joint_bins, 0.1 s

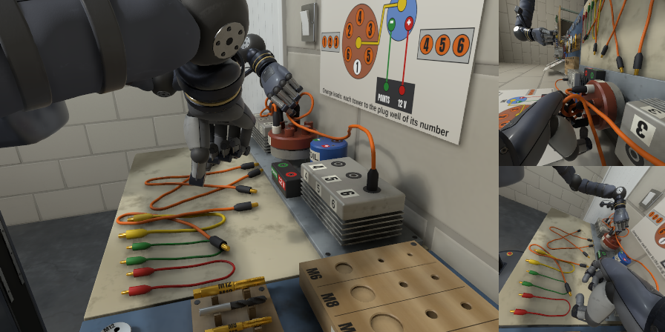R joints 36 82 -33 114 117 -74 -42, 390 -308 144, -16 6 -98, 34 94 0, 12, tips 17 28 107, 17 66 108, 6 43 74, -10 40 66, -22 39 60. L joints 58 28 -49 82 86 -61 -91, 649 51 128, 63 -25 -74, 37 93 0, 11, tips 18 -29 107, 17 -65 108, 6 -43 74, -10 -40 66, -21 -39 59. Torso joints 704. Base. Camera 372 -721 321, 18 91 -37, 97 -21 -6

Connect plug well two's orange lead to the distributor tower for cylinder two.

128 128 128 128 128 128 128 33 128 128 128 128 128 128 128 128 128 128 128 128 128 128 128 128 128 128 128 128 128 128 28 128 128 128 128 128 128 128 128 128 128 128 128 128 128 128 128 128 128 128
